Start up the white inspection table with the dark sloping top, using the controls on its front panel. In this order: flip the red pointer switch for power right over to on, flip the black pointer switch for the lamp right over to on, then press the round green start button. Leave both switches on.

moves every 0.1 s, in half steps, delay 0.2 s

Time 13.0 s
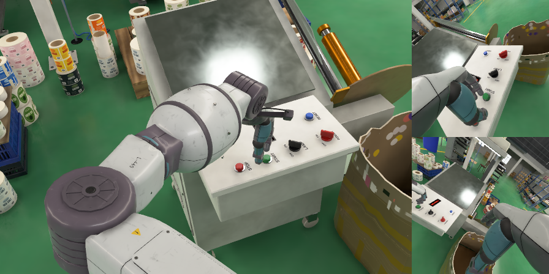C541 R622617441500600499468501595119t521486652i530630654m506630655e718632389 L516687444495599484472483406039t521471653i530410654m505413654e449606334

L494436458t500510500i500493500m500491500
L495458465i500495500
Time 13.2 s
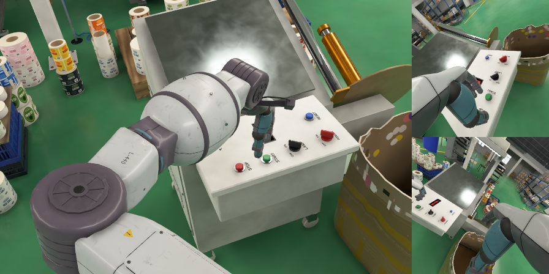C541 R623617441500600499468501595119t521486652i530630654m506630655e718632390 L515677441495599484472483406052t521478653i530404654m505406654e447601331

L499478481
hold
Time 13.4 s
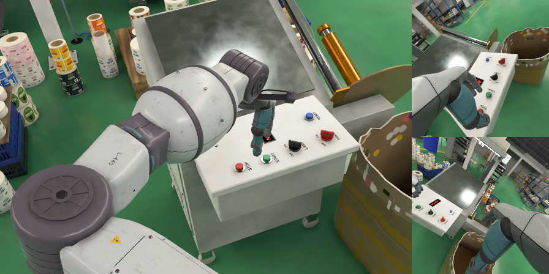C541 R623617441500600499468501595119t521486652i530630654m506630655e719632389 L515670436495599484472483405065t521484653i530399654m505399654e445598326

hold
L500502500
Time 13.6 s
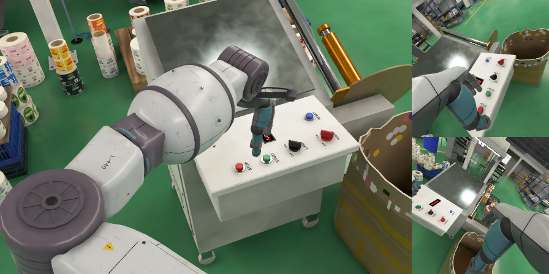C541 R623617441500600499468501595119t521486652i530630654m506630655e719632389 L514667433495599484472483405070t521487653i530397654m505397654e444597324

hold
hold
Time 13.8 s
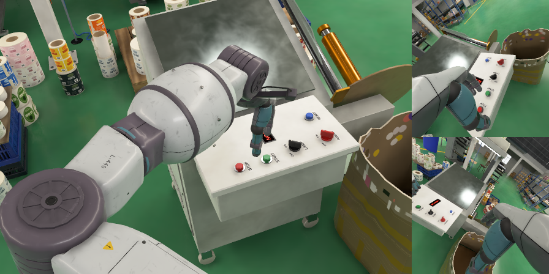C541 R622617441500600499468501595119t521486652i530630654m506630655e718632389 L515667433495599484472483406070t521487653i530397654m505397654e444597324

hold
hold
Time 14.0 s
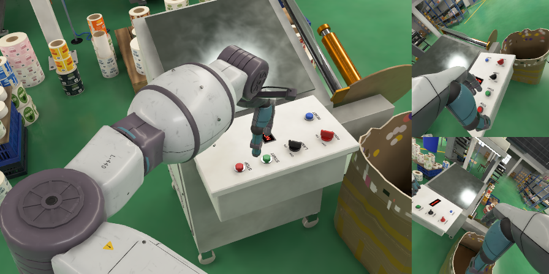C541 R622617441500600499468501595119t521486652i530630654m506630655e718632389 L514667433495598484472483406070t521487653i530397654m505397654e444597324

hold
hold
